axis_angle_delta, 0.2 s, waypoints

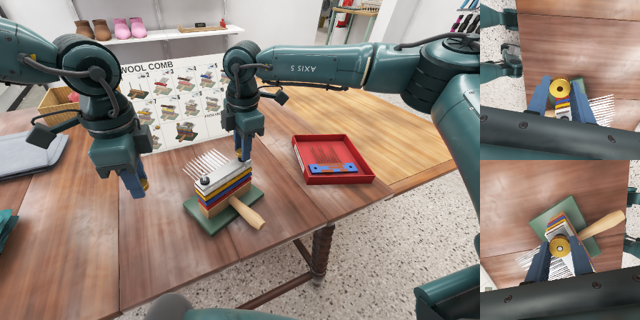R 507 -144 159, 0 0 -100, -99 -15 0, 28. L 422 80 197, 0 0 -100, 100 -5 0, 29. Base. Camera 110 -24 489, 73 -21 -65, -28 -96 0

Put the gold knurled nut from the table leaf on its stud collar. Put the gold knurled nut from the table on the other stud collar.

right position: 0.0 0.1 -0.2; rotation: 0.00 0.00 -1.00 25.0; gripper: 4.2
left position: 0.0 0.0 0.0; gripper: 0.1
base: 0.0 0.0 0.0
